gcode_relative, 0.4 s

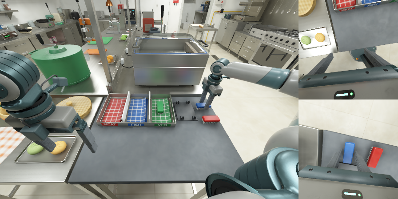R 468 -585 33, 0 0 -100, -94 35 0, 52. L 395 111 188, 1 0 -100, -44 -90 0, 128. Base. Camera 131 -38 546, 68 -32 -66, -42 -91 0

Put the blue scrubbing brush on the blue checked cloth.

T1 G91 G1 X0.2 Y0.0 Z-3.0
